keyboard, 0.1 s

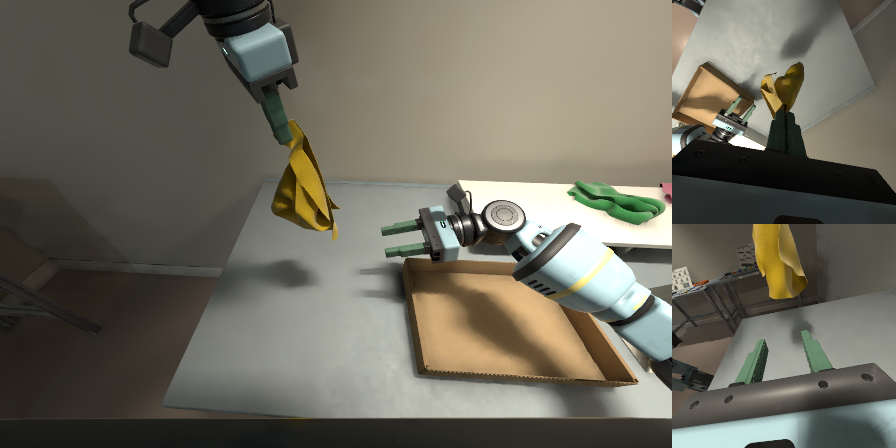R 111 382 322, -96 26 1, 1 0 100, 47. L -75 148 323, 14 97 19, -50 -9 86, 2. Base. Head 0 46. Camera 571, 0 72 70, 100 0 0

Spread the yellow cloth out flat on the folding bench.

R> a2 r1 w1 j1 z3 L> d1 s3 q3 x2
